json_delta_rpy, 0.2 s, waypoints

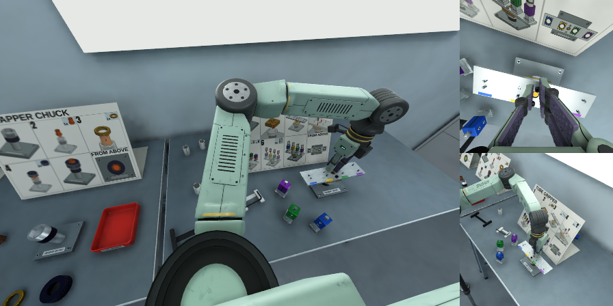R 485 -454 95, 0 0 -100, 25 -97 0, 10. Base. Head -12 48. Camera 233 -17 544, 65 -14 -74, -21 -98 0

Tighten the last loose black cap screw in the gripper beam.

{"arm": {"position": {"x": 0.1, "y": 0.0, "z": -0.1}, "grip": 0.04}, "base": {"forward": 0.0, "left": -0.1, "turn_left": 0.0}, "head": {"pan": -0.1, "tilt": 0.0}}
